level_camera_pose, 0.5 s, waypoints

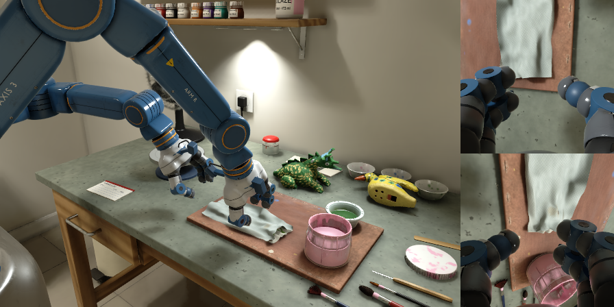R 43 388 657, 25 92 31, 58 -40 71, 34, tips 0 -29 115, 15 28 117, -15 28 117. L -87 389 781, 52 85 -5, -55 29 -78, 39, tips 0 32 115, 15 -30 117, -15 -31 117. Camera 491, 0 37 93, 100 1 0
R511597414525592531558460571034t500500500i500500500m500500500 L478597445552585495445529422039t500500500i500500500m500500500

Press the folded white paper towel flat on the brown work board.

R521604420513598512562483577026t500504500i500496500m500495500 L487604450549586486443520421039t500499501m500501501
